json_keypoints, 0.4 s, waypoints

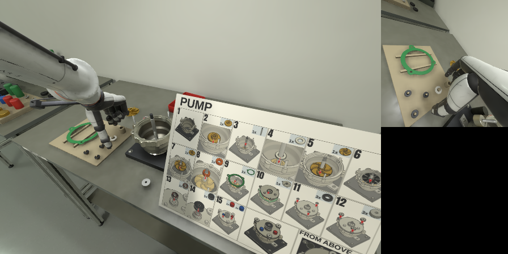R 568 187 907, 0 0 -100, 94 34 0, 73, tips 21 1 177, 21 130 178, 8 62 105, -14 57 94, -30 55 85. Camera 136 -216 1321, 76 17 -63, 18 -98 -5
{"arm": {"points": [568.2, 186.8, 1026.9, 524.0, 170.7, 907.1, 611.4, 202.6, 906.7], "thumb": [21.1, 1.4, 176.8], "index": [21.3, 129.8, 177.9], "middle": [8.5, 61.5, 105.4], "ring": [-14.1, 57.1, 93.8], "little": [-30.2, 55.4, 84.7]}}

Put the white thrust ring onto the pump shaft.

{"arm": {"points": [568.2, 185.8, 1024.6, 534.3, 173.5, 904.7, 601.2, 197.8, 904.4], "thumb": [21.3, 16.5, 176.0], "index": [21.5, 111.2, 175.2], "middle": [8.4, 61.6, 104.9], "ring": [-14.8, 57.1, 93.9], "little": [-30.0, 55.3, 85.3]}}
